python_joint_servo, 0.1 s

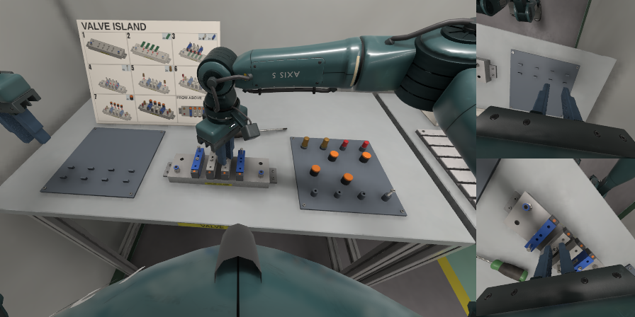R joints 98 8 -101 87 -81 81 -155, 441 30 65, -1 0 -100, -79 62 0, 15. L joints 104 76 -91 102 -84 101 -158, 415 410 155, 0 0 -100, 7 100 0, 24. Torso joints 359. Base. Head 0 48. Camera 108 0 429, 67 0 -74, 0 -100 0
right.servo_j([1.713, 0.143, -1.760, 1.515, -1.411, 1.417, -2.704])
right.gripper.move(0.015)
left.servo_j([1.817, 1.322, -1.589, 1.776, -1.463, 1.770, -2.750])
left.gripper.move(0.024)
torso.move(0.359)
base.move(0.000, 0.000, 0.000)
head.move(0.000, 0.838)

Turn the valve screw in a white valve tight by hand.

right.servo_j([1.714, 0.144, -1.761, 1.518, -1.413, 1.415, -2.700])
right.gripper.move(0.000)
